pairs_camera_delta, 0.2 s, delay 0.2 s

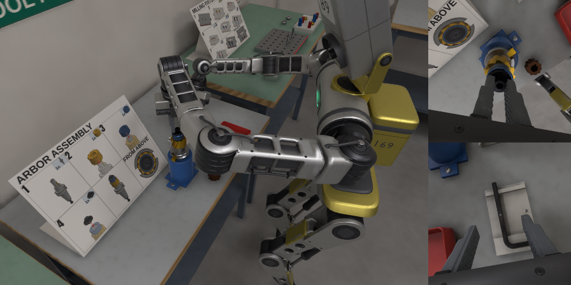R -98 -98 1188, -25 92 29, -88 -34 34, 60. L -115 -47 922, -1 72 70, 99 -11 13, 15. Base. Camera 1642, 1 -72 -70

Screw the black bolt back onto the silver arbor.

R: position x=-7 y=+21 z=+2 grip=-36 | L: position x=+1 y=+0 z=+0 rotation rx=-0.6 ry=+37.2 rz=+36.3 grip=-15
